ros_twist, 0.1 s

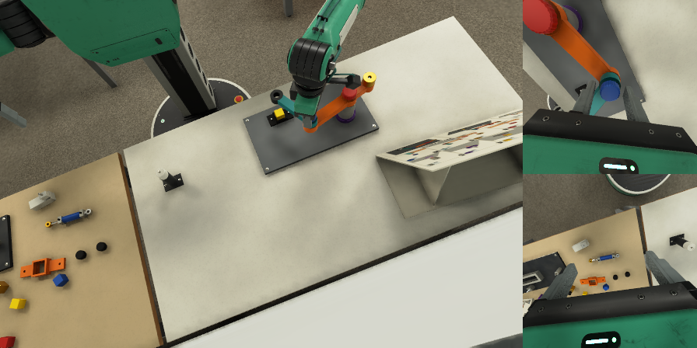R 399 -291 320, 0 0 -100, 0 100 0, 110. L 493 427 154, 1 0 -100, 86 -52 1, 45. Camera 899 310 891, -36 -5 -93, 23 96 -14

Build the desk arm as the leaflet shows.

right_twist: {linear: {x: 0.000, y: 0.000, z: 0.000}, angular: {x: 0.00, y: 0.00, z: 0.00}}
right_gripper: {position: 0.110}
left_twist: {linear: {x: -0.008, y: -0.004, z: 0.001}, angular: {x: -0.06, y: -0.06, z: 2.25}}
left_gripper: {position: 0.045}
